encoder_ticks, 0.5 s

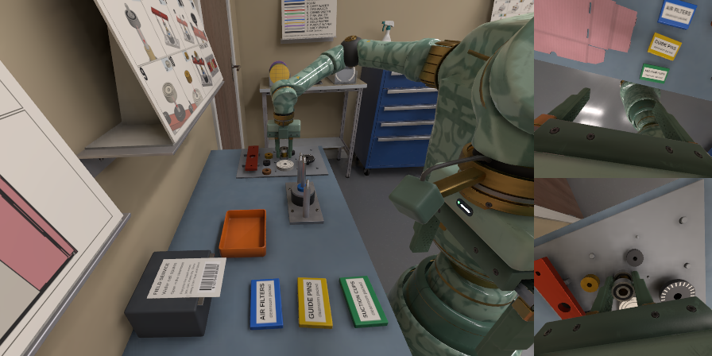R joints 109 64 -118 100 -113 83 -73, 481 -384 23, 0 -1 -100, -99 12 0, 31. L joints 101 69 -73 136 -122 127 -156, 346 272 188, 0 0 -100, 0 -100 0, 110. Torso joints 281. Base. Camera 531 438 434, 2 -85 -53, -100 1 -4
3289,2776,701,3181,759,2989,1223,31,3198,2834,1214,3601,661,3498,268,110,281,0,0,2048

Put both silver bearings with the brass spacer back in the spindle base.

3329,2781,708,3207,755,3038,1220,22,3197,2835,1214,3601,661,3498,268,110,281,0,0,2048
